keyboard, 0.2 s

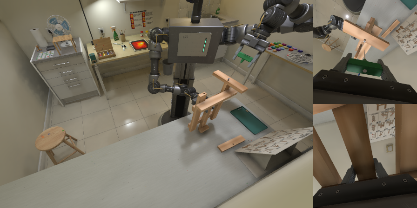R 345 724 633, 50 -2 -87, 87 0 50, 48. L 446 395 679, -35 92 -17, 67 12 -73, 75. Base. Camera 975, -1 73 69, 100 2 0

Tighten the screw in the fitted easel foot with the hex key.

R> x10 L> a11 r7 w4 i6 q8 l8 x10
